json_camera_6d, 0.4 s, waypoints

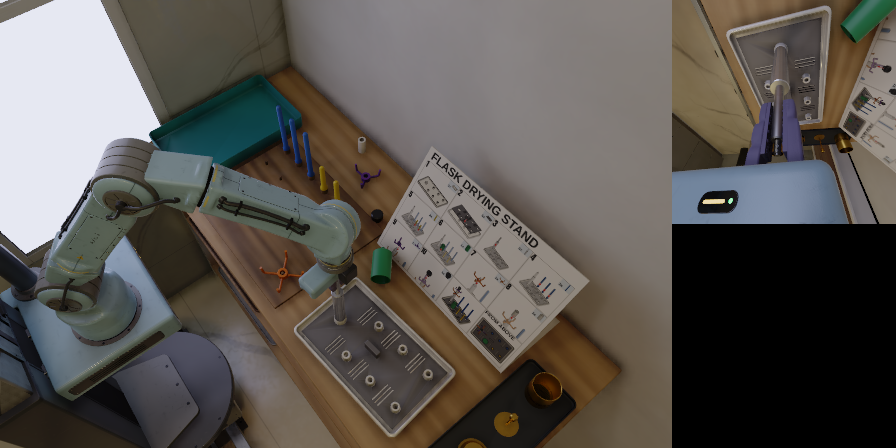R 4 113 1041, 6 54 84, 72 -60 34, 11. Base. Camera 1145, -5 -54 -84
{"arm": {"position": [0.004, 0.113, 1.041], "rotation": [-0.690, -0.582, 0.430, 0.721, -0.604, 0.338], "gripper": 0.011}, "base": [0.000, 0.000, 0.000]}

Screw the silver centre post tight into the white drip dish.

{"arm": {"position": [0.006, 0.118, 1.039], "rotation": [0.137, -0.840, 0.526, 0.989, 0.089, -0.116], "gripper": 0.000}, "base": [0.000, 0.000, 0.000]}
